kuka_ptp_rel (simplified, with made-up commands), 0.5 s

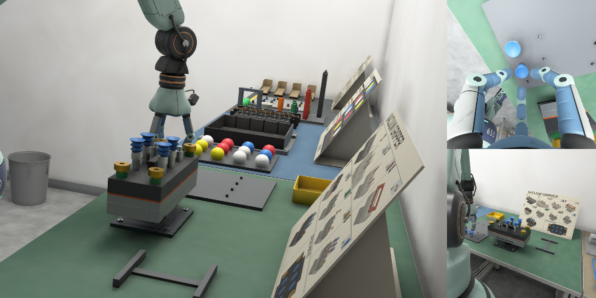R joints -28 28 115 -8 31 95, 374 210 75, 0 -1 -100, 50 -87 0, 35, tips 0 -26 146, 22 13 147, -22 13 147. Torso joints 275. Base. Camera 529 -1017 401, -2 97 -24, 99 4 10

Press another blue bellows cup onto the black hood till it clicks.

PTP_REL {A1 0.21, A2 1.47, A3 -0.08, A4 -0.25, A5 -1.37, A6 0.10}
GRIP(35.0)
